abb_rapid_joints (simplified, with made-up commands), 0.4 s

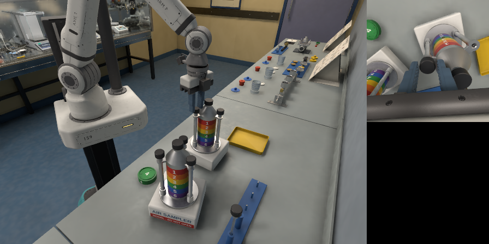R joints -46 16 118 0 46 -146, 365 317 246, -1 0 -100, -20 98 0, 30. Torso joints 556. Base. Camera 896 -47 613, -72 42 -56, 51 86 0
MoveAbsJ [-46.0,16.3,117.8,0.2,46.1,-145.9], v10, fine, tool0;
g_MoveTo 29.7;
Set_torso [556.2];
Set_base [0.0,0.0,0.0];

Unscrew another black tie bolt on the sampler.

MoveAbsJ [-46.1,15.5,117.4,0.3,47.1,-88.4], v30, fine, tool0;
Set_base [0.2,0.0,0.0];
